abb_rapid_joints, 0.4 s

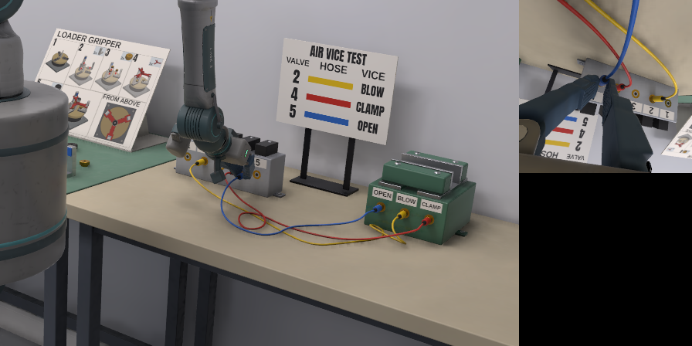R joints 7 71 102 -21 -47 3, 705 -18 70, 78 17 -60, -21 98 0, 12. Torso joints 415. Camera -696 -1135 607, 76 58 -29, 62 -78 9
MoveAbsJ [7.2,70.9,102.3,-21.4,-47.2,3.0], vmax, fine, tool0;
g_MoveTo 11.8;
Set_torso [415.2];

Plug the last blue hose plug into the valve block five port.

MoveAbsJ [6.6,72.4,99.2,-19.7,-45.5,3.5], vmax, fine, tool0;
g_MoveTo 8.1;
